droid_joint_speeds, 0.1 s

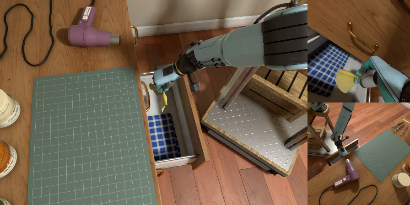R joints 20 61 -40 127 -31 -46 50, 568 -473 602, 0 -1 -100, 64 -77 1, 0, tips 14 37 126, 18 49 125, 6 45 63, -10 43 56, -22 42 51. Torso joints 481. Camera 973 -277 1425, -37 -21 -90, -57 82 5

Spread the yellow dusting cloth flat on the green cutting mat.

[-0.44, -0.55, -0.11, 0.18, 0.11, 0.57, 0.09, 1.00, 0.000, 0.000, 0.000, 0.000, 0.000, 0.000, 0.000, 0.000, 0.000, 0.000, 0.000, 0.000, 0.000, 0.000, 0.000, 0.000]
